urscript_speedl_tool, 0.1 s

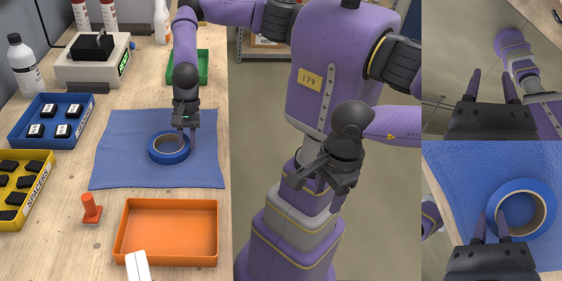R -61 604 694, -1 95 -31, -100 0 2, 18. L 217 505 431, 0 100 0, -38 0 92, 39. Camera 631, 0 65 76, 100 0 0

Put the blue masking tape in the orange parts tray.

speedl(in_tool([0.014, 0.003, -0.053, 0.00, 0.00, 0.00]), a=5) # right
rq_move(255) # right
speedl(in_tool([0.000, 0.000, 0.000, 0.00, 0.00, 0.00]), a=5) # left
rq_move(109) # left
